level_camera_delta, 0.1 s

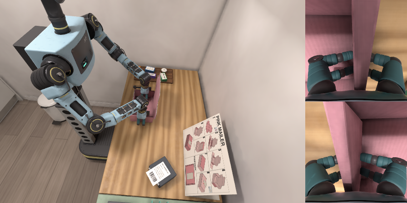R -20 945 548, 0 100 -1, 7 1 100, 13, tips 18 -16 107, 19 13 104, -19 14 104, -19 -16 106. L -6 951 784, 1 100 7, 6 -7 100, 4, tips 19 10 107, 19 -10 105, -19 -10 105, -19 10 107. Base. Camera 950, 5 79 61, 100 -6 0

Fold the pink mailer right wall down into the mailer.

R499516498499500501498t500502500i500498502m500499502r500503500 L500511502493500501496t500498500i500503501m500503501r500495499 B500500500
